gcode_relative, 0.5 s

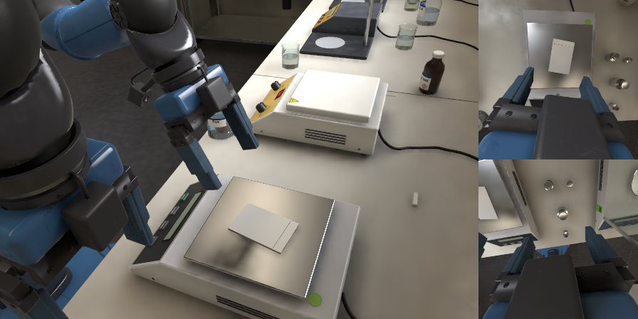R 683 -216 244, 0 0 -100, 0 -100 0, 94. L 698 15 197, 43 -7 -90, -17 -99 0, 86. Camera 884 -319 518, -35 68 -64, 92 39 -8

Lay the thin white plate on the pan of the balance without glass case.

M2
